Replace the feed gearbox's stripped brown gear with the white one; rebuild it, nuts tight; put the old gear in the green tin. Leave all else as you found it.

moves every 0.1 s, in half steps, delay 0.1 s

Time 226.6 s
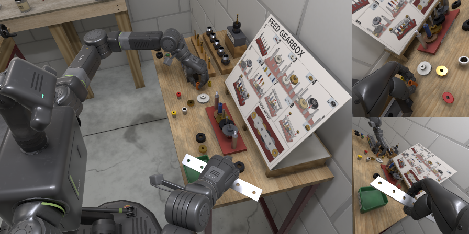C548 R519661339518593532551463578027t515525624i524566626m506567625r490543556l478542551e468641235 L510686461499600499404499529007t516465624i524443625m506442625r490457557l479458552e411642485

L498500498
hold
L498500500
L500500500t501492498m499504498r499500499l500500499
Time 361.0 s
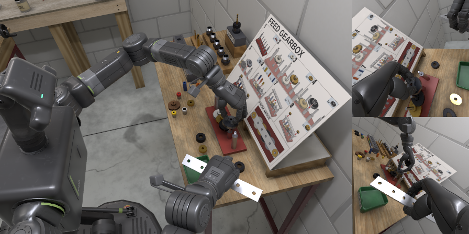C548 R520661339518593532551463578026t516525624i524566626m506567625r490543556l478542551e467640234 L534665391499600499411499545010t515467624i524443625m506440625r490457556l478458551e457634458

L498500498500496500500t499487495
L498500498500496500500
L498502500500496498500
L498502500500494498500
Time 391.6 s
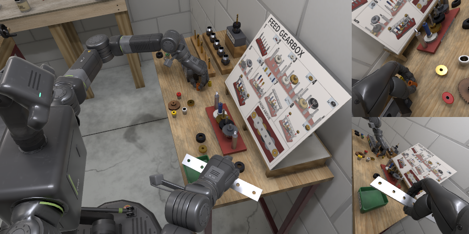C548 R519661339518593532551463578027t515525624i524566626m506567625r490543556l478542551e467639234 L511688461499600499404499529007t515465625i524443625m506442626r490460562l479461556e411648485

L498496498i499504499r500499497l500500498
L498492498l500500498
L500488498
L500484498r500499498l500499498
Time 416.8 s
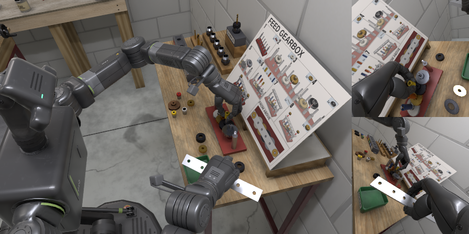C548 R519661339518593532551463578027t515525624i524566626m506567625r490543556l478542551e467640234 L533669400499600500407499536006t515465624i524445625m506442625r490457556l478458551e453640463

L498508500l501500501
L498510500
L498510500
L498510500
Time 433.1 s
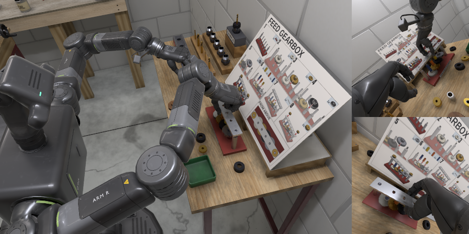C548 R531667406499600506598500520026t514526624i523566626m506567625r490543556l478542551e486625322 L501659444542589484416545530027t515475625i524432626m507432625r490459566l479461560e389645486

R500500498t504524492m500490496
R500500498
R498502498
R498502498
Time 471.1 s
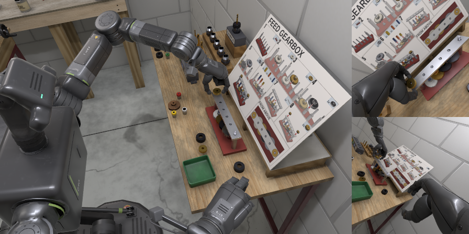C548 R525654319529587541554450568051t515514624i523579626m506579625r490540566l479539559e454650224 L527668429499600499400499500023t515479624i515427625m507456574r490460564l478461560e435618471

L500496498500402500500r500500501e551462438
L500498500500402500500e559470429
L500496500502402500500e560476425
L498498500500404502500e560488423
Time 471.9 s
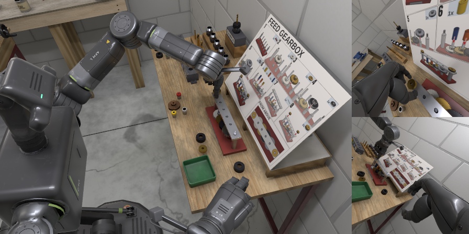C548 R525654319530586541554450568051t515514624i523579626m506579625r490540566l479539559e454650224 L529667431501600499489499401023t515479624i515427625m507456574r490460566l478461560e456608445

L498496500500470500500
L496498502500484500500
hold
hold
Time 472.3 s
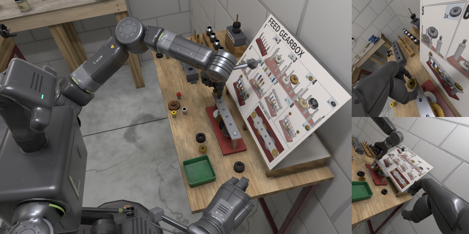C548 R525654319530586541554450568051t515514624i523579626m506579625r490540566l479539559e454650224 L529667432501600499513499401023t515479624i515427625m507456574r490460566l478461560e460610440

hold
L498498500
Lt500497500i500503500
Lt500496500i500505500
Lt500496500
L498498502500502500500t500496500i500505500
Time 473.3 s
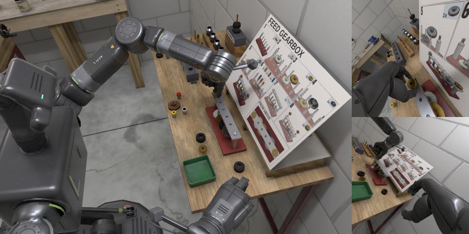C548 R525654319529586541554450568051t515514624i523579626m506579625r490540566l479539559e454650224 L529667432501600500511499401015t515473624i515430625m507456574r490460566l478461560e460610441

L496498502498540500500t501490497i502513497m500500497r500500497l501500497
L496498502498556500500t501489498i502513497
L496498502500570500500m500500497r500500497l501499497e460492551
L496498502500582498500t500489497i501512497m500500497r500500497e453496560
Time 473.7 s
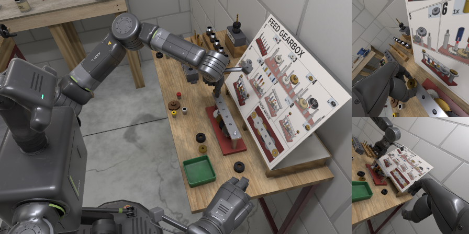C548 R525654319529586541554450568051t515514624i523579626m506579625r490540566l479539559e454650224 L529667431500600499482499402012t516472624i516433625m507456572r490460563l479461557e455609447

L496500500500586498500t500488497m500500497r500500497l500500498e449506564
L496498500500588500500t500487496i502513496m500500497r500500497l500500498e449518566
L496498502498588500500i502514496m500500497l500500498e449526564
L496500502498588500500m500500497r500499497l500499498e451532562
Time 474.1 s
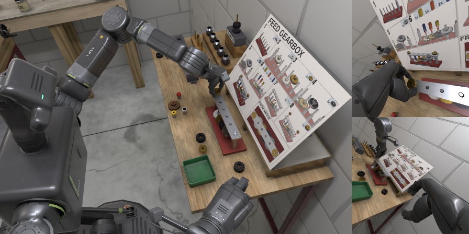C548 R525654319529586541554450568051t515514624i523579626m506579625r490540566l479539559e454650224 L529667430500600500428499430012t516471624i515433625m507456568r490460560l479460555e445610459

L496500502498588500500t499488497m500500497l500499498e456538554
L496500502498588500500e465538543
L498500502498588500500m500499498r500499499l500499498
L498498502498588500500
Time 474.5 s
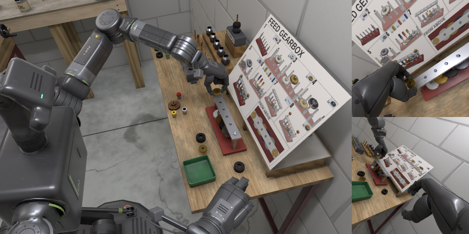C548 R525654319529587541554450568051t515514624i523579626m506579625r490540566l479539559e454650224 L528667429499600499401499489012t516471624i515433625m507456564r490459557l478459552e435617470

L496500502498590500500
L498500502498590500500r499499499
L498500502498588500500e529532492
L498500502498582500500e539524481
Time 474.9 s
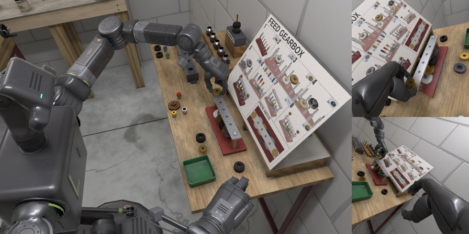C548 R525654319529586541554450568051t515514624i523579626m506579625r490540566l479539559e454650224 L526667428499600501415498552012t516471624i515433625m507455563r490458556l478458551e435626474

L498500500498574500500e544520474
L498500500498560500500
L498500500500546500500
L498500500500532502500
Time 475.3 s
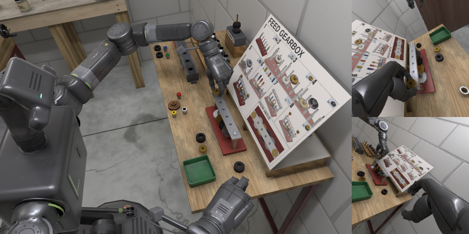C548 R525654319530586541554450568051t515514624i523579626m506579625r490540566l479539559e454650224 L525667429500600500453499588012t516471624i515433625m507455563r490458556l478458551e443630470

L498498500500520502500
L498498500500510500500
Lt498488496r500499500
hold
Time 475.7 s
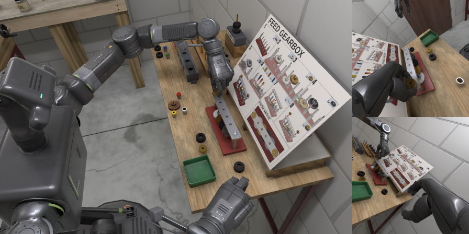C548 R525654319529586541554450568051t515514624i523579626m506579625r490540566l479539559e454650224 L525667429499600501469499595012t516471624i515433625m507455563r490458556l478458551e447631467

hold
L498498500500498500500t500491498i502510498
Lt500497500i500503500
L498498500500498500500t501500500i500499500
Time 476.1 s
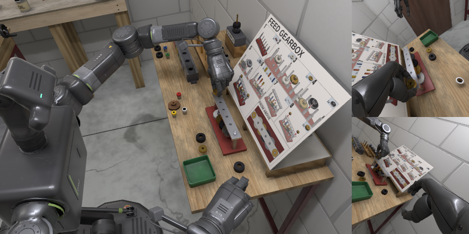C548 R525654319529586541554450568051t515514624i523579626m506579625r490540566l479539559e454650224 L525667429499600501469499595012t515472624i515434625m507455563r490457556l478458551e447631467

L498498500500496500500t500501500i500499500
L498498500500492500500t500502500i500498500
L498498500500486500500t500502500i500498500
L498498500500470500500t500505500i500496500m500501502r500501502l500501501
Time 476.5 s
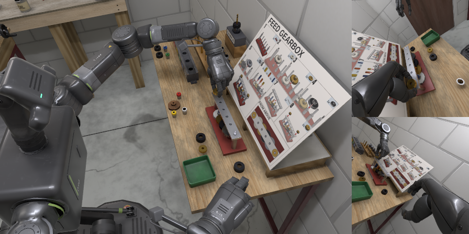C548 R525654319529586541554450568051t515514624i523579626m506579625r490540566l479539559e454650224 L525667429499600501466499594015t515473624i515432626m507455563r490457556l478458551e446631467

L498498500500452500500m500501506r500502503l500501504e470488522
L496498500500434500500r500502506l501502506e456480528
Re500496500 L496496500500422500500m499500506r500501505l500500504e454474524
L498496500500414498500t500501500m499500505l500500503e459468517
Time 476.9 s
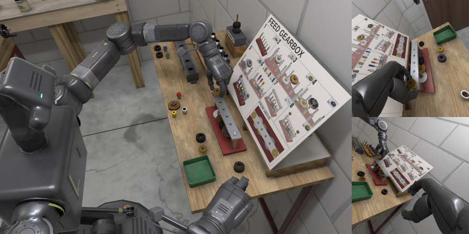C548 R525654319529586541554450568051t515514624i523579626m506579625r490540566l479539559e454650224 L526668429498600501442499582021t515478624i515428626m507456567r490459559l478459553e440629472

L498498498500412498500m500500502r500500502e472464506
L498496496500410500500m500500502r500500502l500500502e484458495
L498498498498410500500m500500502r500500502e501458484
L498498500500410500500r500500502l501500501e514458473
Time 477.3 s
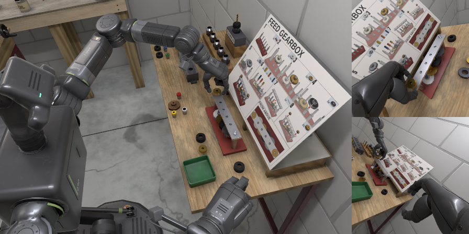C548 R525654319530586541554450568051t515514624i523579626m506579625r490540566l479539559e453649224 L527667428499600500403499524022t515479624i515427626m506456572r490459564l478460558e433621473

L498496500500406500500l501501501e529454460
L500498500500402500500m500500501e542458448
L500494498502402500500e551460438
L500498498502402500500e558468427
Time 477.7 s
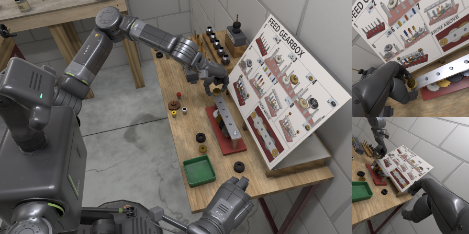C548 R525654319529586541554450568051t515514624i523579626m506579625r490540566l479539559e454649224 L528667429499600498406499466022t515479624i515427626m506456574r490460566l479460559e438612466

L500496500500402500500e560476423
L498498500500404502500e558488423
L498498498500408502500e556498425
L498500498500420502500e551508436
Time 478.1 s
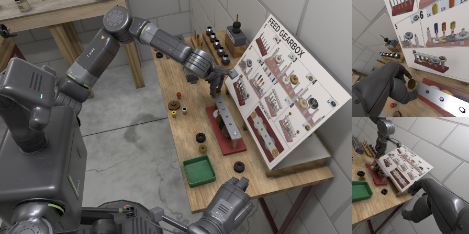C548 R525654319529587541554450568051t515514624i523579626m506579625r490540566l479539559e454649224 L529667431501600498451499413022t515479624i515427626m506457574r490460566l479461559e450607451

Re502502502 L498498498500436502500e540512449
L498500500500454502500e529512462
L498500500500470500500
L498496500500484500500
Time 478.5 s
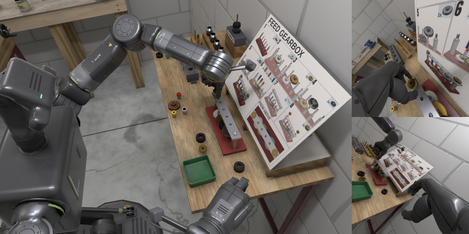C548 R525654319529587541554450568051t515514624i523579626m506579625r490540566l479539559e454650224 L528667432501600499507499400022t515479624i515427626m506457574r490460566l479461559e459609441

hold
L498498502
hold
hold
hold
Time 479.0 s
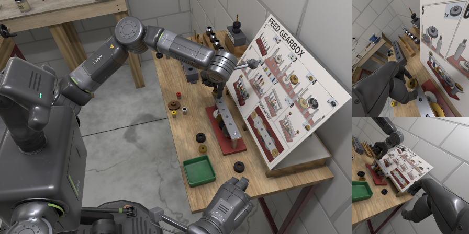C548 R525654319529586541554450568051t515514624i523579626m506579625r490540566l479539559e453649224 L528667432501600500514500401022t515479624i515427626m506457574r490460566l479461559e460609439

hold
hold
L498498504
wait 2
Li500502500
Lt500496500i500506500
hold
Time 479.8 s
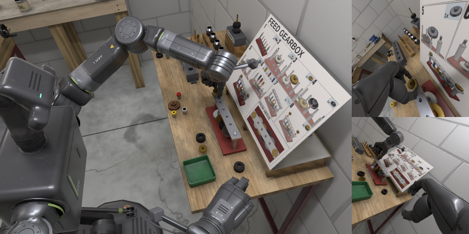C548 R525654319529586541554450568051t515514624i523579626m506579625r490540566l479539559e453649224 L529667432501600500514500401022t515479624i515428626m506457574r490460566l479461559e460609439

L498498502500502500500t500496500i500506500
L498498502500504500500t500496500i500506500
L498498500498506498500i500501499
L496498500498512498500t500501500i500503499
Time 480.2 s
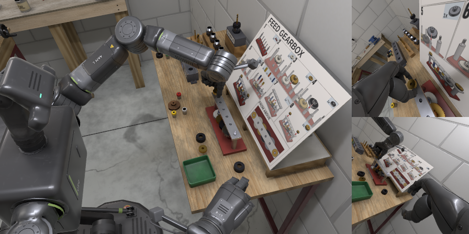C548 R525654319529586541554450568051t515514624i523579626m506579625r490540566l479539559e454649224 L529667432500600500512500401014t515474624i515433626m506457574r490460566l479461559e460609439

L496498502500526500500t500496499i501509498m500500499
L498498502500540500500t500490498i502515497m500500497r500500497l500500498
L496498500500556500500t501486496i503517495
L496498500500568500500t500488497i502514496m500500497r500500497l501500497e462492547
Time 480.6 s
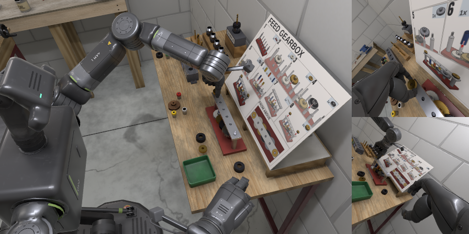C548 R525654319529586541554450568051t515514624i523579626m506579625r490540566l479539559e454649224 L529667432501600499494499400013t515474624i515434626m506457573r490460565l479461559e457608444

L496500500500578500500t500490498i502512497m500500497r500500497e454496556
L496500500500586500500t500489497i502513496m500500497l501499498e449506564
L494498500498588500500t500487497i502515496m500500497r500500497l500500498e447516568
L494500502498588500500i502516495m500500497l500500498e449526566
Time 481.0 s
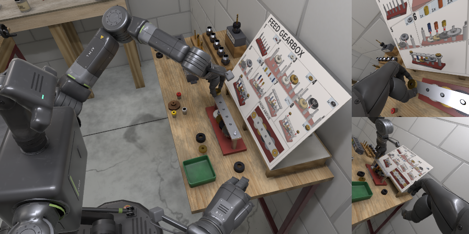C548 R525654319530586541554450567051t515514624i523579626m506579625r490540566l479539559e454650224 L529667431500600499442499419013t516473624i515435626m506456569r490460561l479460555e447608455

L496498502500588500500m500500497r500499497l500500498e453532562
L494498500500588500500m500500497l500499498e456538556
L494500502498588500500m500500497r500499498l500499498e463540545
L496500502498590500500e473544538
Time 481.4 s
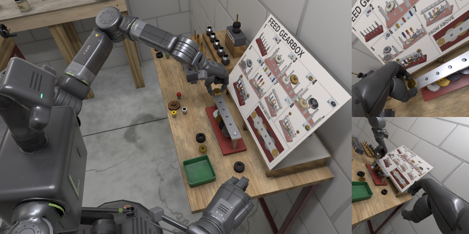C548 R525654319530586541554450568051t515514624i523579626m506579625r490540566l479539559e454650224 L528667429499600500404499471012t516472624i515434626m507456565r490459558l479460553e437614467

L496498502498586500500t499489497m500499499r500499499l500499499e486542527
L496500502498584500500e499540516
L496500502498586500500e516542505
L496498502498586500500r499499499e530538496
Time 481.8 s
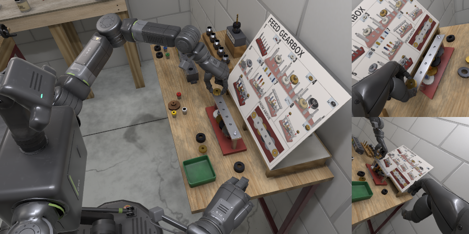C548 R525654319529586541554450568051t515514624i523579626m506579625r490540566l479539559e454650224 L527667428499600500409499542012t515472624i515434626m507455563r490458557l478458551e433622473

L496500502498584500500e539532485
L496498502498578502500
L496500502498564502500
L498500502500550502500
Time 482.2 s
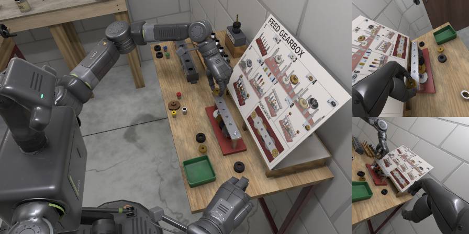C548 R525654319529586541554450568051t515514624i523579626m506579625r490540566l479539559e454650224 L526667428499600501447499585013t515472624i515434626m507455563r489457556l478458551e440629471

L496498502500534500500
L496498502500522500500
L496498502500512502500
L498498502500504502500
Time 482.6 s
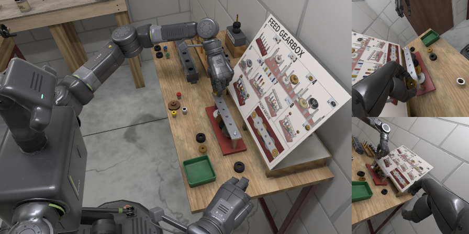C548 R525654319529586541554450568051t515514624i523579626m506579625r490540566l479539559e454650224 L525667429500600501468499595013t515472624i515434626m507455563r489457556l478458551e446631467

hold
hold
L496498502500498500500t500491498i502514497
L498500502t500496499i501505499
L498500502500496500500t500501500i500499500
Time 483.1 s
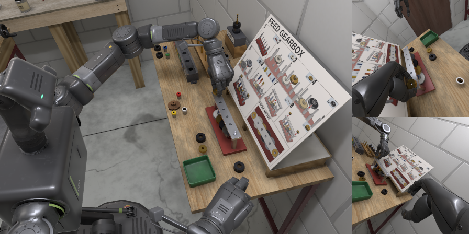C548 R525654319529586541554450568051t515514624i523579626m506579625r490540566l479539559e454650224 L525667429499600501469499595013t515472624i515434626m507455563r489457556l478458551e447631467

hold
L498498502500492500500t500502500i500499500
L498498500500484500500t500503500i500499500
L498498500500470500500t500505500i500495499m500500501r500500501l500500501e477490516
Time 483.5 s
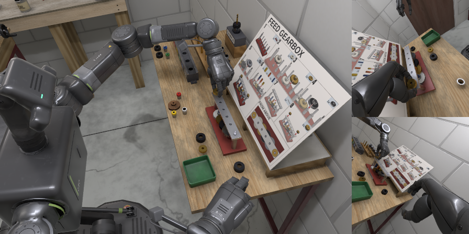C548 R525654319529586541554450568051t515514624i523579626m506579625r490540566l479539559e454650224 L525667429499600500464499593016t515474624i515431626m507455563r489457556l478458551e446631467

L498498500500454500500i500495499m500501505r500500503l501502503e466484523
L496498500500434500500m500502507r500501503l501503504e458480527
L496498500500420500500i500499500m500501507r500502506l501503504e454478526
L496494498500416498500i500501500m500500506r500501504l500500505e459462515
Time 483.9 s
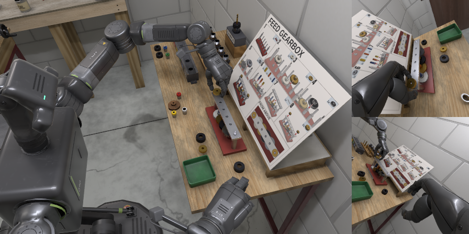C548 R525654319529586541554450568051t515514624i523579626m506579625r490540566l479539559e454651224 L526668429498600501431498572022t514478624i515426625m507457569r490458559l479461555e439628472

L496498498500416500500r500500504e470452502
L498498498500416500500r500500502e485452491
L500498498500414500500r500500502e499454482
L500496498500412500500l501500501e512454471
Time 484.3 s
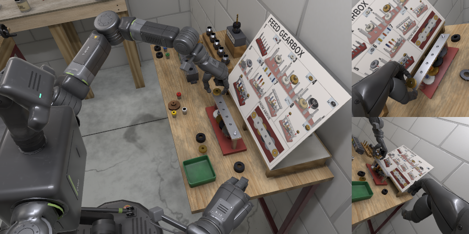C548 R525654319529587541554450568051t515514624i523579626m506579625r490540566l479539559e454650224 L527668429499600500402499519022t514479624i515427625m507457574r490459564l478460559e433619472

L498496500500408500500r500500501e525452458
L500498500500404500500r500501501e538456447
L500496500500402498500e549466440
L500496500502400500500
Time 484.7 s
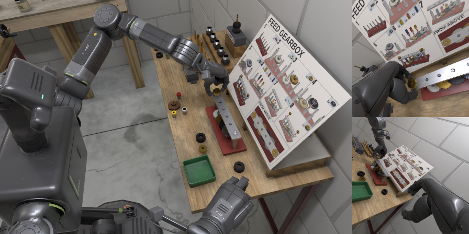C548 R525654319529586541554450568051t515514624i523579626m506579625r490540566l479539559e454650224 L528668429499600499408498461022t514479624i515427625m507457574r490459565l479461560e437610465

L500498500500400502500
L500498498500404500500
L498500498500410502500e556496425
L498498498500418502500e549502432
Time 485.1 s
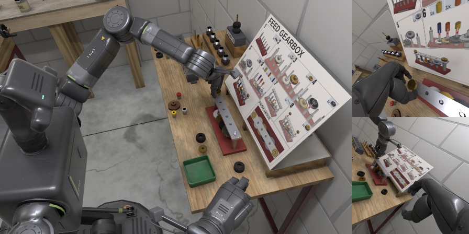C548 R525654319529586541554450568051t515514624i523579626m506579625r490540566l479539559e454650224 L529667431501600499464499407022t514479624i515427625m507457574r490460566l479461560e449606451

L498498498500432502500e542510444
L498500500500450500500e531512461
L498498502500468500500
L496498502500482500500
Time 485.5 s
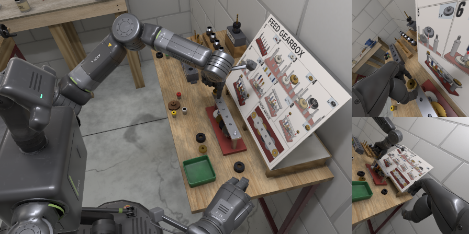C548 R525654319529586541554450568051t515514624i523579626m506579625r490540566l479539559e454650224 L529667432501600499509499400022t514479624i515427625m507457574r490460566l479461560e458607440

L498498500500492500500
L498498500
hold
hold
Lt500499500i500501500
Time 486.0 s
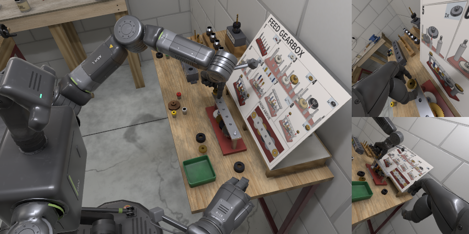C548 R525654319529586541554450568051t515514624i523579626m506579625r490540566l479539559e454650224 L529667432501600499514499401022t514479624i515427625m507457574r490460566l479461560e460608438

L498498502500502500500t500496500i500504500
hold
L498498500500504500500t500496500i500504500
L496498500500506500500t500497500i500504500
L496498502500512500500t500497500i500504500
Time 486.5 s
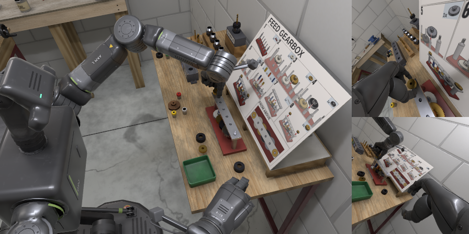C548 R525654319529586541554450568051t515514624i523579626m506579625r490540566l479539559e454650224 L529667432501600500512499401016t515475624i515431625m507457574r490460566l479461560e459608438

L496498502500526500500t500497500i500499500
L498500502498540500500t500498500i500503500
L498498502498556500500t501493498i502509498m500500499r500500498l500500498
L496498504500568500500t501488497i502514497m500500497r500500497e462490549
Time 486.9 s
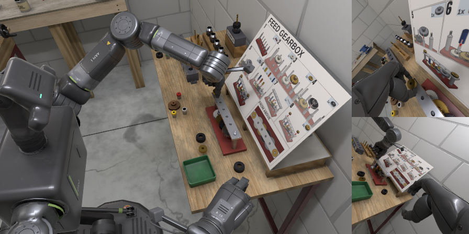C548 R525654319529586541554450568051t515514624i523579626m506579625r490540566l479539559e454650224 L529667431500600499494499400014t515473624i515431625m507457574r490460566l479461560e457607442

L496498502500578498500t501487496i502514496m500500497l500500497e452494558
L496498502500586498500t500486496m500500497r500500497e449504564
L496498502500588500500m500500497r500500497l501499498e447516568
L496496502500588500500i502513496m500500497l501499498e449524568
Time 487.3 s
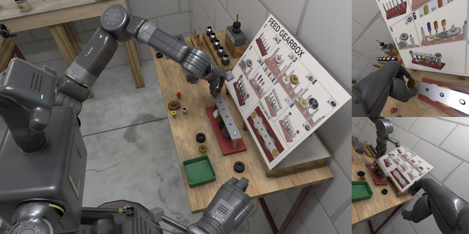C548 R525654319529586541554450568051t515514624i523579626m506579625r490540566l479539559e454650224 L529668430500600499435499424012t516472624i515434625m507457570r490460562l479460556e447606454

L496498504498588500500m500500497r500499497l500499498e451534566
L496498504498590500500e454538558
L496498504498590500500m500500497r500499497l500500498e462544549
L496496504498588500500e473544540
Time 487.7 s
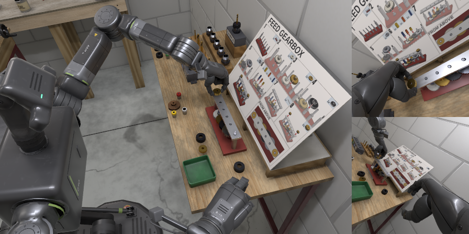C548 R525654319529586541554450568051t515514624i523579626m506579625r490540566l479539559e454650224 L528668429499600500402499479011t516471624i515433625m507457566r490459559l479459554e437612467

L496498504498586498500t499488497i502515496m500499497r500499498l500499498e486544529
L498498504498584498500
L498498502498586500500
L498498502500588500500m500499499r500499499l500500499
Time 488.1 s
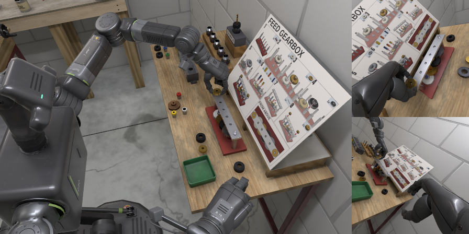C548 R525654319529586541554450568051t515514624i523579626m506579625r490540566l479539559e454650224 L527667428499600500409499542012t516471624i515433625m507456563r490458557l478458552e433621473

L498498502498582500500
L498498502498576502500e546522474
L498498502498564502500e544512470
L498498502498550500500
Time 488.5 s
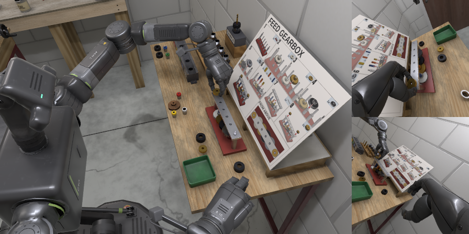C548 R525654319530586541554450568051t515514624i523579626m506579625r490540566l479539559e454650224 L526667429499600501447499585012t516471624i515433625m507455562r490457556l478458551e440628471

L498498502498536500500
L498498500500522502500
L498498500500510502500
L498498500500504500500
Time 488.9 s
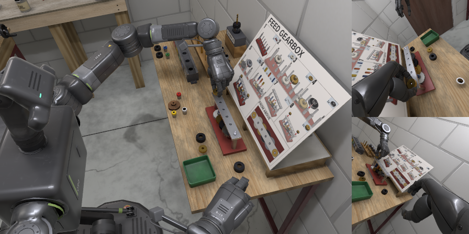C548 R525654319529586541554450568051t515514624i523579626m506579625r490540566l479539559e453649224 L525667429499600501468499595012t516471624i515433625m507455562r490457556l478458551e446630467

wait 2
L498498502t499493498i501508498
L498498502500498500500t500499500i500501500
L496498502500496500500t500501500i500499500
L496498502500496500500t500502500i500499500
